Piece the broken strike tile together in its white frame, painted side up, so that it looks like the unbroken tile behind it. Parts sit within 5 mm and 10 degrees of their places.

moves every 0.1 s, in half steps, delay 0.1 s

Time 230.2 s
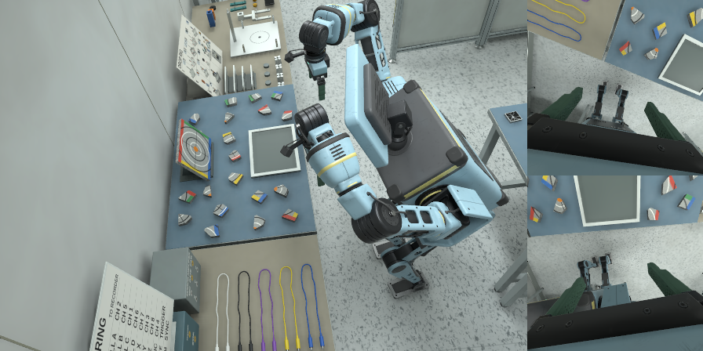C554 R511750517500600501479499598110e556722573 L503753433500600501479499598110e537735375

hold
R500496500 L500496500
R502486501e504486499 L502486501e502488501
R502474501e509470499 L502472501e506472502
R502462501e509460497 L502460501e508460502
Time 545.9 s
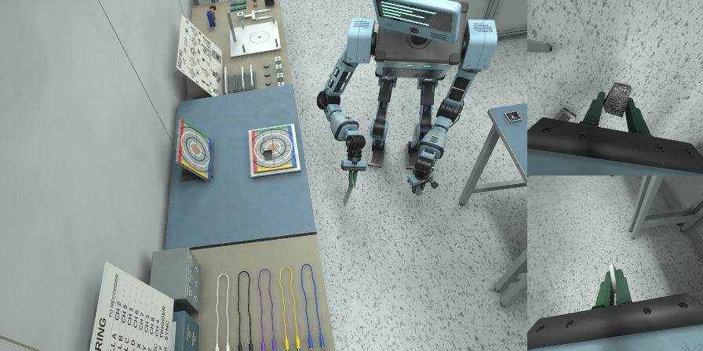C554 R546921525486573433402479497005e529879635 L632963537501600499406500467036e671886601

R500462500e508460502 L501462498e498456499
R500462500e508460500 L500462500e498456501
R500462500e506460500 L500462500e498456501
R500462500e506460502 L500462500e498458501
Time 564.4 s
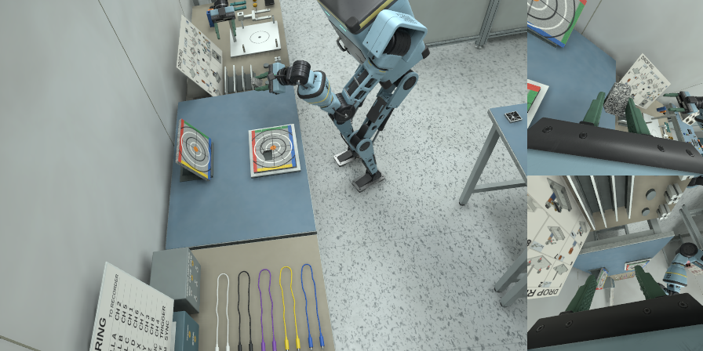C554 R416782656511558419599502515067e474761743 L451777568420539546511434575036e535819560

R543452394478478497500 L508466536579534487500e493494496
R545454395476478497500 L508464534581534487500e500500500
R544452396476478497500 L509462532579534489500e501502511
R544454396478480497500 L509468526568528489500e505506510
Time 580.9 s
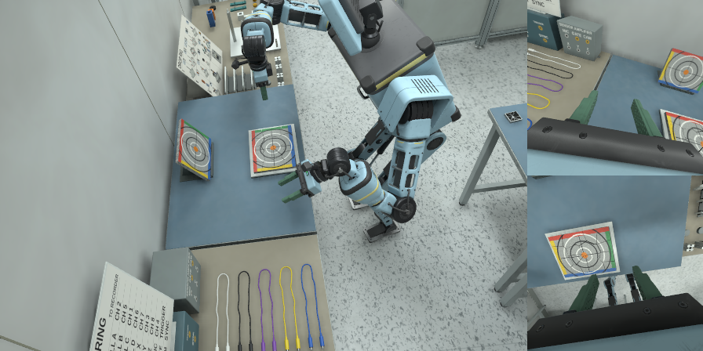C554 R461771543500600499487501599060e473731617 L472784434412545486485500599060e570818431

hold
hold
hold
hold
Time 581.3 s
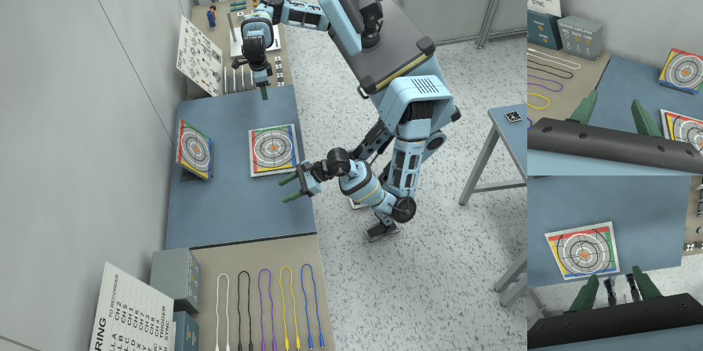C554 R461771543500600500487500599060e473731617 L472784434412545486485500599060e570818431

hold
hold
hold
hold
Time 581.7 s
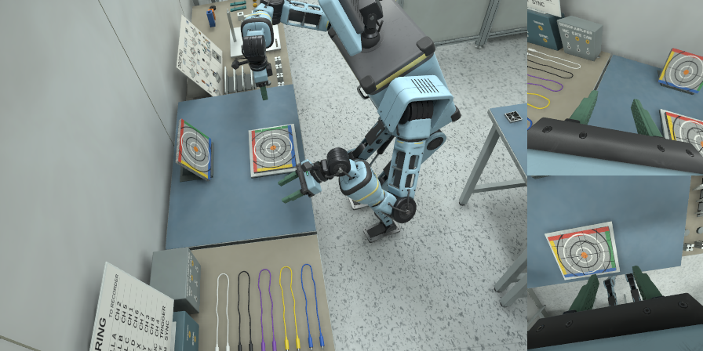C554 R461771543500600500487500599060e473731617 L472784434412545486485500599060e570818431

done
